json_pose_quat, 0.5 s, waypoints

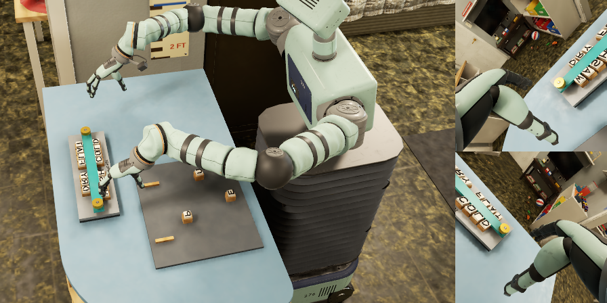R 657 -209 150, 0 0 -100, 100 6 0, 81, tips 13 -10 103, 20 89 104, 5 89 105. L 674 183 150, 0 0 -100, -100 3 0, 81, tips 13 11 103, 20 -88 105, 5 -89 105. Base. Camera 764 1157 1308, -25 -65 -72, -96 28 8
{"right": {"position": [0.657, -0.209, 0.150], "rotation": [0.002, 0.685, 0.728, 0.000], "gripper": 0.081, "thumb": [0.013, -0.010, 0.103], "index": [0.020, 0.089, 0.104], "middle": [0.005, 0.089, 0.105]}, "left": {"position": [0.674, 0.183, 0.150], "rotation": [0.000, -0.697, 0.717, -0.001], "gripper": 0.081, "thumb": [0.013, 0.011, 0.103], "index": [0.020, -0.088, 0.105], "middle": [0.005, -0.089, 0.105]}, "base": [0.000, 0.000, 0.000]}

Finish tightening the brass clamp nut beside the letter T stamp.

{"right": {"position": [0.651, -0.213, 0.152], "rotation": [0.002, 0.688, 0.726, 0.000], "middle": [0.005, 0.090, 0.105]}, "left": {"position": [0.671, 0.186, 0.152], "rotation": [-0.002, -0.697, 0.717, 0.001], "index": [0.020, -0.089, 0.105], "middle": [0.005, -0.090, 0.105]}}
